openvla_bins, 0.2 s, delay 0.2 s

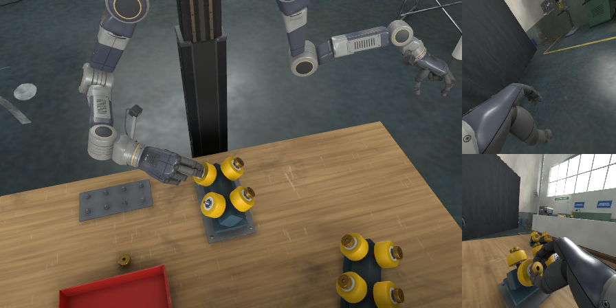R -95 40 941, 70 31 64, 63 16 -76, 21, tips 16 28 124, 24 63 125, 6 65 125, -11 43 56, -22 42 51. L 667 -208 1213, 21 73 65, -94 -5 35, 62, tips 15 -8 124, 24 -85 125, 6 -85 125, -10 -40 67, -21 -39 59. Base. Camera 870, 0 -65 -76

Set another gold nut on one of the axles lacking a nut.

128 128 128 165 146 163 17 128 128 128 128 128 128 128 128 128 128 128 128 128 128 128 128 128 128 128 128 128 165 128 128 128 128 128 128 128 128 128 128 128 128 128 128 128 128 128 128
